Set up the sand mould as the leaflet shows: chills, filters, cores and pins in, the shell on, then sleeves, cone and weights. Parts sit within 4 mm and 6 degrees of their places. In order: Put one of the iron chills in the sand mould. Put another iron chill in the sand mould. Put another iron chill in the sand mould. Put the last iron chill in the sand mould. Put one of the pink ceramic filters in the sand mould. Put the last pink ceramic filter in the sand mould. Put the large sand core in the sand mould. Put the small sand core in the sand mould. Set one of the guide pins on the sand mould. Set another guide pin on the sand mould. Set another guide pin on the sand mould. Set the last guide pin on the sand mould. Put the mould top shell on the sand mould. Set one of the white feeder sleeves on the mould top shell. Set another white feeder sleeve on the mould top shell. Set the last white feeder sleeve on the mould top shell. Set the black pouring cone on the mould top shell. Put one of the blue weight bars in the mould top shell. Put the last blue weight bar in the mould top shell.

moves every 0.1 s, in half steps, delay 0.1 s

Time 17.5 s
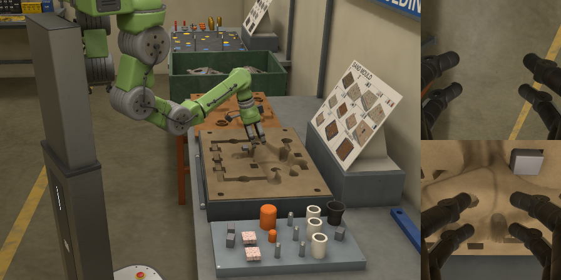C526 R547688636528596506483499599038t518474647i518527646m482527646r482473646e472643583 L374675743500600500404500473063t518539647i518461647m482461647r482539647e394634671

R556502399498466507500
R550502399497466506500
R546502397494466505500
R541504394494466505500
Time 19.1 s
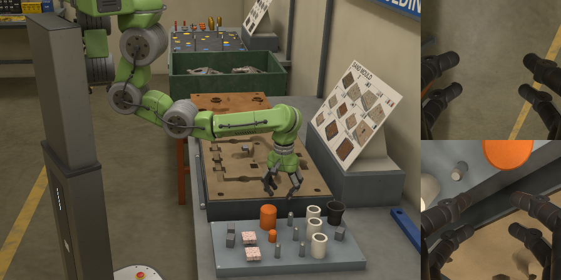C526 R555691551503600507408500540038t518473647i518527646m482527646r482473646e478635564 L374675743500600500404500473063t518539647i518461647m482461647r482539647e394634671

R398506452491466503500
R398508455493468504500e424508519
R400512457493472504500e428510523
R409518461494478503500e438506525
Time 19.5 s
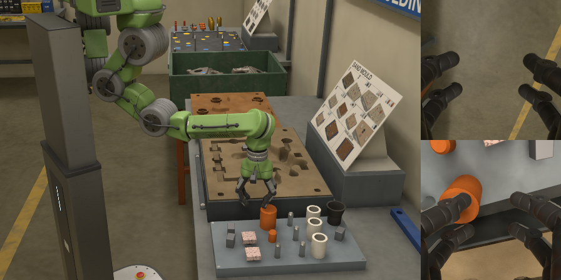C526 R534693540501600502401501517038t518473647i518527646m482527646r482473646e461636566 L374675743500600501404500473063t518539647i518461647m482461647r482539647e394634671

R428526469497486503500
R451536480
R478538491
R496530498
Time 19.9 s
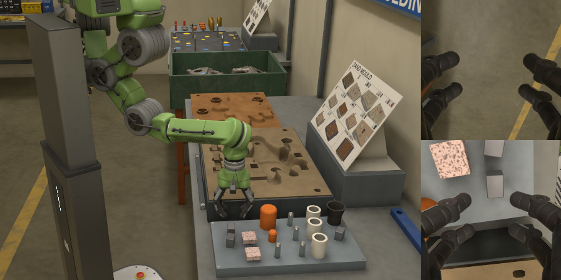C526 R518698534500600500400500506038t518473647i518527646m482527646r482473646e451637571 L374675743500600500404500473063t518539647i518461647m482461647r482539646e394634672

hold
hold
R499500499
hold
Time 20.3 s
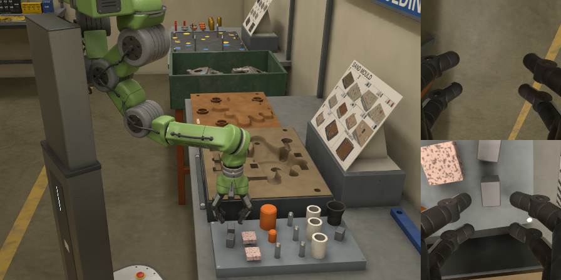C526 R518702534500600500400500506038t518473647i518527646m482527646r482473646e451638571 L374675743500600500404500473063t518539647i518461647m482461647r482539647e394634672

R499502499499498499500t500501500m500499500
R499504501499494499500t500509497i500488497m500488497r500512497
R497510503501494499500t500503500i500498500m500498500r500501500
R499518501t500507498i500491498m500491498r500508498
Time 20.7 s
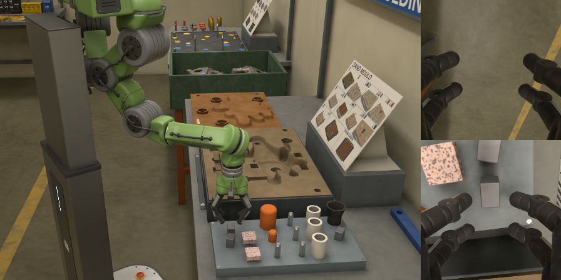C526 R517702534500600499400500503027t518478645i518522645m482521645r482479645e450639572 L374675743500600500404500473063t518539647i518461647m482461647r482539647e394634672

R501522499t500497502i500503502m500503502r500497502
R501522499t500497501
R500516500
Rt500499500m500502500
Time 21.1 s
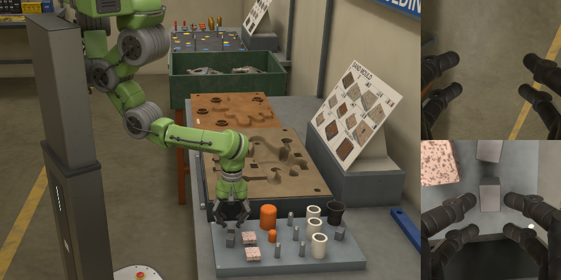C526 R518706534501600500400501503029t518478647i518522646m482522646r482478646e450640572 L374675743500600500404500473063t518539647i518461647m482461647r482539646e394634672

R499500499
hold
hold
Rt500506500i500494500m500494500r500506500
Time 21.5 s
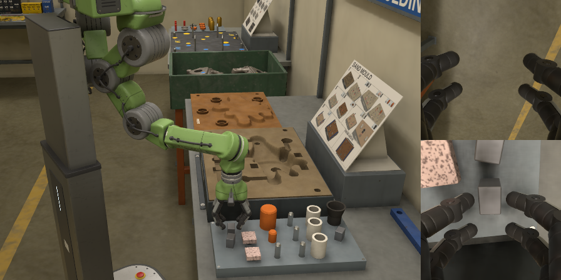C526 R517707534501600500400501503031t518476647i518523647m482524646r482477647e450640572 L374675743500600500404500473063t518539647i518461647m482461647r482539647e394634672

Rt500511500i500489500m500489500r500511500
Rt500505499i500492498m500493499r500508498
Rt500515493i500477489m500478490r500523489
Rt500527485i500461476m500464478r500536477
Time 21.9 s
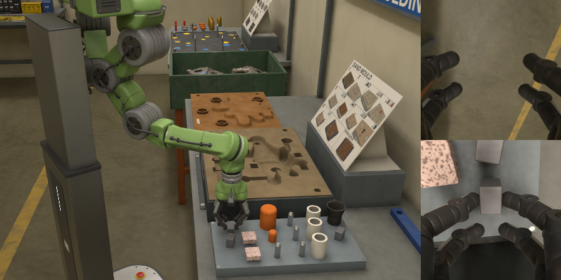C526 R517707534501600500400501503019t518482647i518517647m482515646r482486646e450640572 L374675743500600500404500473063t518539647i518461647m482461647r482539646e394634672

Rt500535478i500454466m500460470r500539470
Rt500533479i500455467m500467475r500532476
Rt500534479i500454467m500466475r500533476
Ri500453467
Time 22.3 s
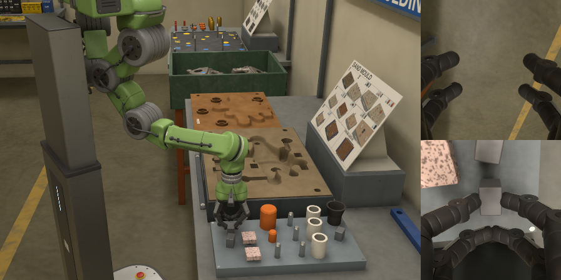C526 R517707534501600500400501503015t518485645i518516645m482505641r482496640e450640572 L374675743500600500404500473063t518539647i518461647m482461647r482539647e394634672

Rt500533480
hold
hold
hold
R500500500
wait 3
R500468500
R503436500
R515416505499498501500e512480492
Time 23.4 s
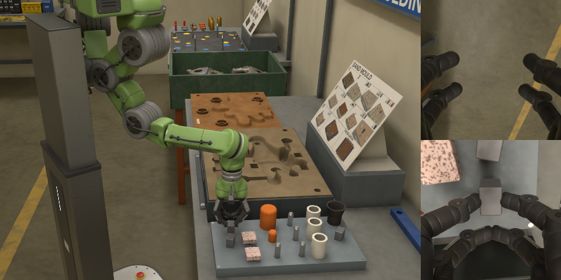C526 R518703534501600500400501503015t518485645i518516645m482505641r482496641e450640572 L374675743500600500404500473063t518539647i518461647m482461647r482539647e394634672

R534416513e526484484
R566438524
R591468536500498500500
R600486546500496500500
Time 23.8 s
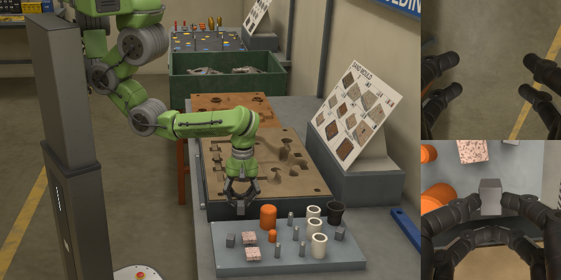C526 R530689539500600499400500501015t518485645i518516645m482505641r482496641e459636567 L374675743500600500404500473063t518539647i518461647m482461647r482539647e394634672

R597490554501496499500
R585492568501496499500
R568494582501496499500e554494505
R546494596501496499500e535494514
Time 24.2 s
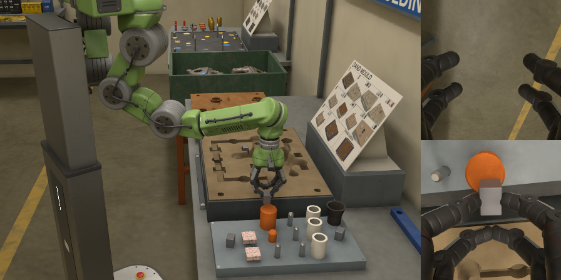C526 R548687553499600499400499498015t518485645i518516645m482505641r482496641e473636566 L374675743500600500404500473063t518539647i518461647m482461647r482539647e394634671

R526494604e519498520
R509494609501496499500
R497494612
R488494610501496499500
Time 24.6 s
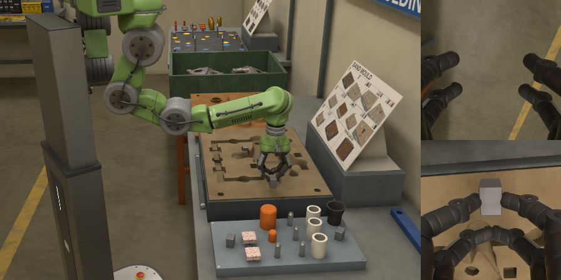C526 R552687573500600499400500496015t518485645i518516645m482505641r482496641e476635569 L374675743500600500404500473063t518539647i518461647m482461647r482539647e394634671

R482496610501496499500
R476496607500496500500
R471496606501496501500
R467496602503496500500
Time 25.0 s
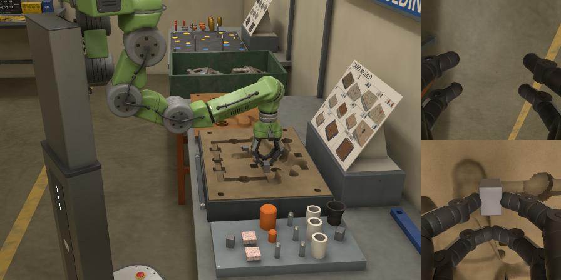C526 R547686599500600498400500493015t518485645i518516645m482505641r482496641e475636576 L374675743500600500404500473063t518539647i518461647m482461647r482539646e394634671

R465500598
R469510581
R475520559501498501500
R488528531
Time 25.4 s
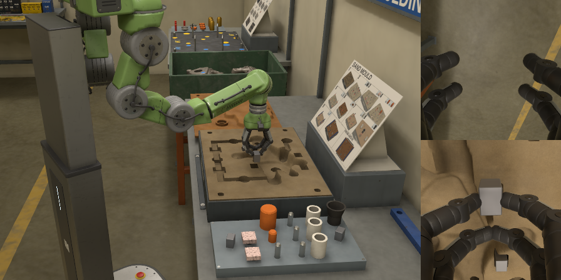C526 R542687615500600499400500492015t518485645i518516645m482505641r482496641e475638579 L374675743500600500404500473063t518539647i518461647m482461647r482539646e394634671

R497532508
R500520497
R499506496501500499500
hold
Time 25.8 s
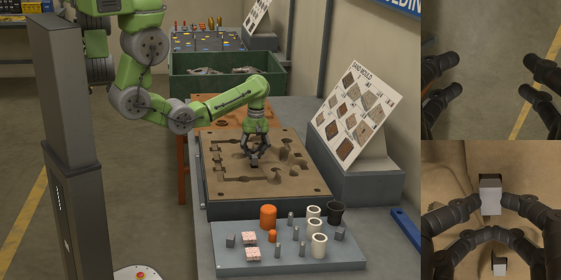C526 R541693618500600499400500491015t518485645i518516645m482505641r482496641e475640580 L374675743500600500404500473063t518539647i518461647m482461647r482539647e394634671

hold
hold
R499502496503500497500
R499504496504500496500
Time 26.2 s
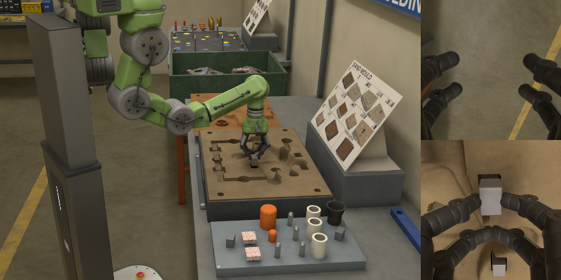C526 R541693618500600500400500491015t518485645i518516645m482505641r482496641e475641580 L374675743500600500404500473063t518539647i518461647m482461647r482539647e394634671

R499508496
R497508497
R497510497
R499510499
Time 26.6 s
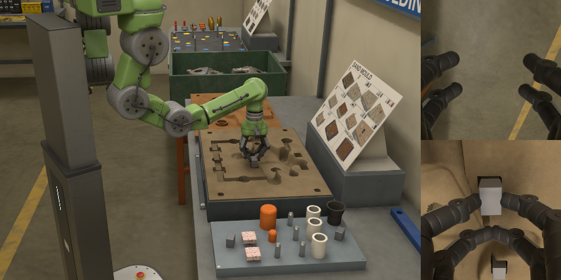C526 R541695618502600501400502491015t518485645i518516645m482505641r482496641e473642579 L374675743500600500404500473063t518539647i518461647m482461647r482539647e394634671

R500510497
R500510497
R500510497
R499506499
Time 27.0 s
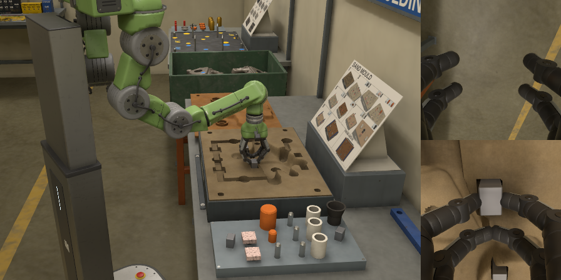C526 R541697618502600501400502491015t518485645i518516645m482505641r482496641e473643579 L374675743500600500404500473063t518539647i518461647m482461647r482539647e394634671

hold
hold
R499500499t500529484i500458472m500470479r500529480
R499502499t500513495i500480492m500486493r500513493
R500502497t500499500i500500501m500500501r500501500
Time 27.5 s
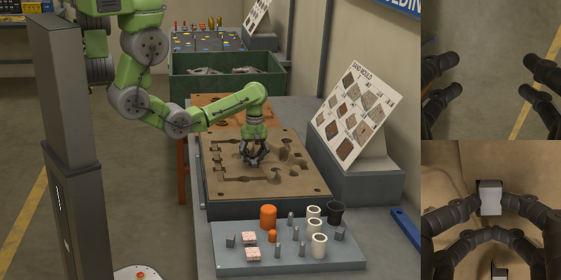C526 R541698618502600501400502491015t518485645i518516646m482505641r482496641e473643579 L374675743500600500404500473063t518539647i518461647m482461647r482539646e394634671

Ri500501500m500501500r500499500
Rt500499499i500501499m500501499
R499498499t500499499i500501499m500501499r500499499
R499496499i500500499m500500499
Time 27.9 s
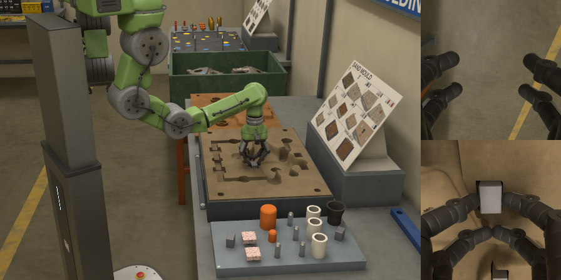C526 R541699618502600501400502491020t518482645i518518646m482508642r482494642e473644579 L374675743500600500404500473063t518539647i518461647m482461647r482539647e394634671

R500472492500502500500t500493501i500506500m500510502r500489502
R503448483500504500500t500489501i500508500m500515503r500484504
R517450457500512500500t500492501m500515503r500484504
R529470429503522500500t500497501i500505501m500511503r500488503
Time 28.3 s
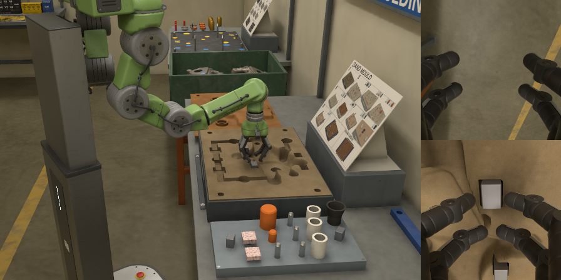C526 R541693616502600502400502493031t518475646i518523646m482516644r482485643e473642579 L374675743500600500404500473063t518539647i518461647m482461647r482539647e394634671

R534486419504532502500
R531494425504536502500r500496501
R527500429503536500500m500502500e503498483
R522502430504536499500e499500484
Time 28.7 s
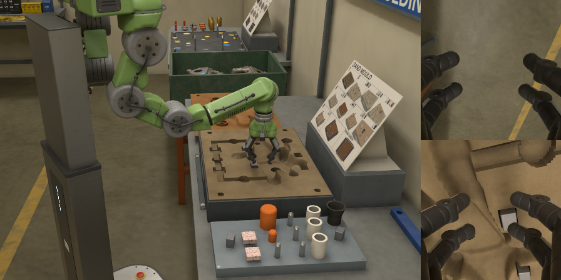C526 R548689600502600504401501517039t518472647i518527647m482526647r482474646e475640574 L374675743500600500404500473063t518539647i518461647m482461647r482539647e394634671

R518502431504536499500m500501500e498502483
R514502430503536497500
R514500430503536497500
R511502430503536497500
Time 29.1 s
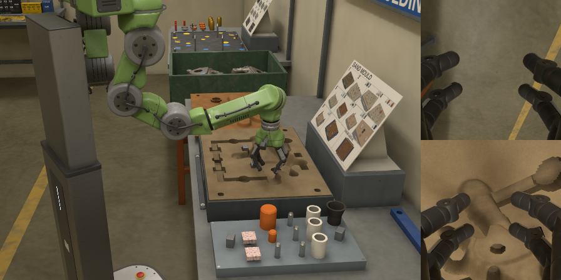C526 R552689585505600507409501542039t518472647i518527647m482527646r482473646e474641571 L374675743500600500404500473063t518539647i518461647m482461647r482539646e394634671

R508502427503536497500
R505502427503536497500
R501502428503536497500
R498502428503536497500
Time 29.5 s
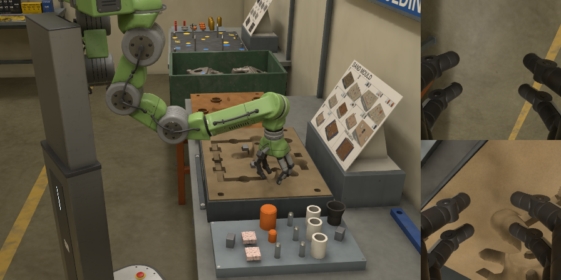C526 R554690572508599508421501562039t518472647i518527647m482527646r482473646e474643569 L374675743500600500404500473063t518539647i518461647m482461647r482539647e394634671

R496504428503536497500
R493502428504536496500
R487502430502536496500
R484502430502536496500
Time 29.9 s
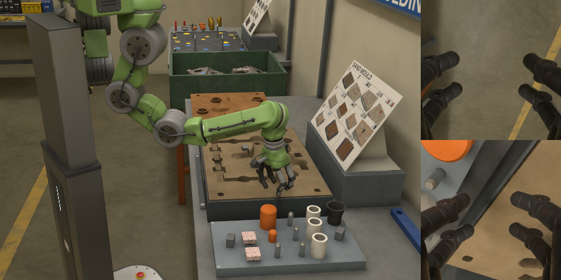C526 R553691557512599509440500580039t518472647i518527647m482527646r482473646e472644566 L374675743500600500404500473063t518539647i518461647m482461647r482539647e394634671

R477504431502538496500
R471502434502538496500
R463502439502536496500
R457502442502536496500
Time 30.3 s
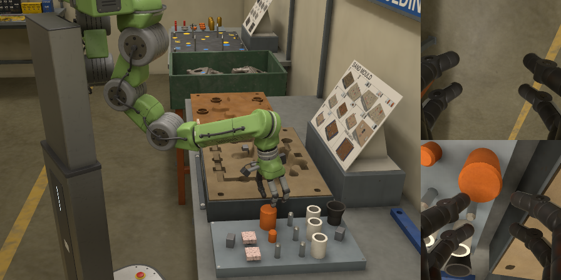C526 R549691543517598506464500593039t518472647i518527647m482527646r482473646e468646564 L374675743500600500404500473063t518539647i518461647m482461647r482539647e394634671

R452504446499536496500
R451502450499536496500
R448502453500536497500
R445504453500536497500
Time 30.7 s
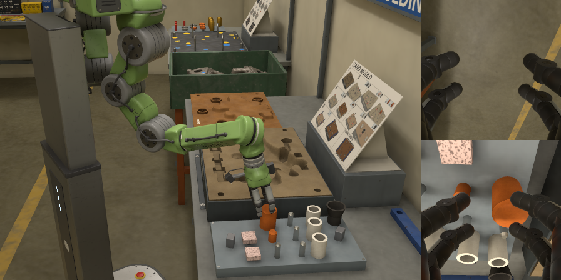C526 R540692532522598502490500599039t518472647i518527647m482527646r482473646e460648566 L374675743500600500404500473063t518539647i518461647m482461647r482539646e394634671

R441508451499536496500
R438510451499534496500
R442518455500526497500
R449526460499518499500
